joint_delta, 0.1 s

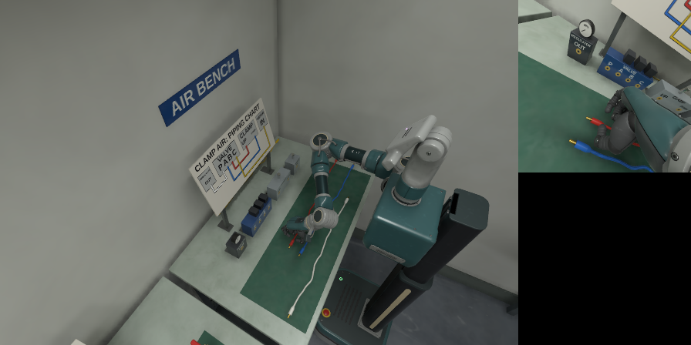R joints 82 12 -111 128 -146 92 -52, 360 103 42, 0 16 -99, 100 -2 0, 14, tips 17 26 106, 18 65 107, 6 43 74, -10 40 66, -21 39 59. Torso joints 683. Base. Camera 124 609 1081, 41 -54 -74, -84 -54 -7

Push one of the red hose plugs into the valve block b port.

R481496478485470491508499t499502500i500502500m500501501r499500501l500500500 T499
